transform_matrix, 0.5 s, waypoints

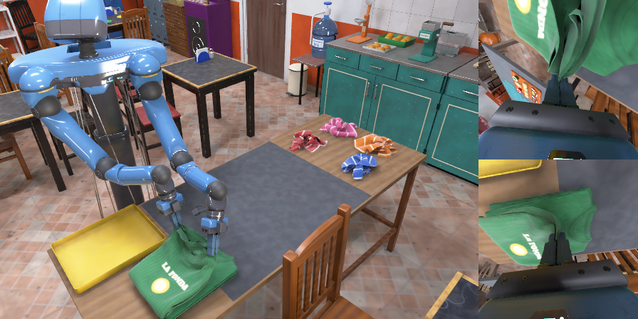R 578 203 974, 23 10 -97, -41 91 0, 6. L 762 297 973, 48 -28 -83, -36 80 -48, 6. Base. Camera 1661 134 1981, -79 25 -56, 32 95 -3
right matrix: -0.880 -0.414 0.234 0.578 -0.401 0.910 0.105 0.203 -0.256 -0.002 -0.967 0.974; gripper: 0.006
left matrix: -0.796 -0.364 0.483 0.762 -0.535 0.797 -0.280 0.297 -0.283 -0.481 -0.830 0.973; gripper: 0.006
base: 0.000 0.000 0.000

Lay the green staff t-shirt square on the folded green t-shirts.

right matrix: -0.879 -0.414 0.235 0.567 -0.400 0.910 0.108 0.231 -0.258 0.001 -0.966 0.914
left matrix: -0.796 -0.364 0.483 0.748 -0.534 0.799 -0.277 0.327 -0.285 -0.478 -0.831 0.913; gripper: 0.005
